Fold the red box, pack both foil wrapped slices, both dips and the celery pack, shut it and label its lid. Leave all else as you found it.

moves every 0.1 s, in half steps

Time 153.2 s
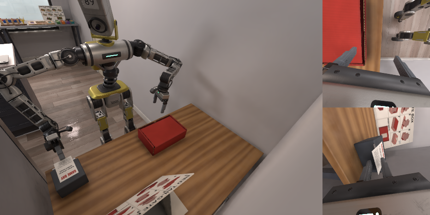C538 R396670353564530429520405477026e325591404 L508653450486599493454500589108e536605523

R505500493
hold
R500500500500500500474
hold
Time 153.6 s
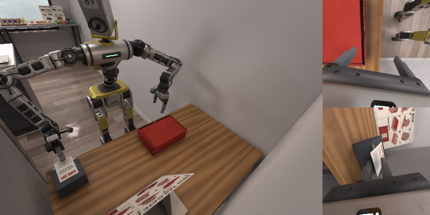C538 R397670352564531429520405477024e325592403 L508653450486599493454500589108e536605523

hold
hold
hold
hold
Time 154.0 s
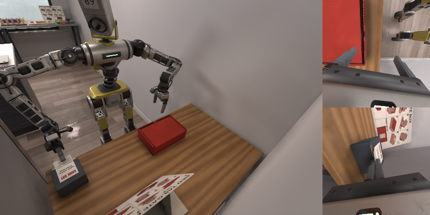C538 R397668352564528429519404479000e325592403 L508653450486599493454500589108e536605523

R496498503
R495484505
R491464508
R488452512
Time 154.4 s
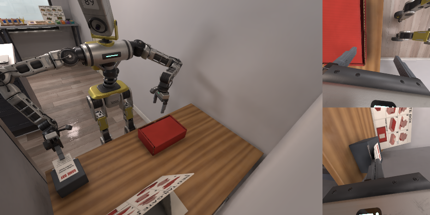C538 R396664353564530429520405477000e323587405 L508653450486599493454500589108e536605523

R488442512
R486436515
R485430517
R485432517500500500500
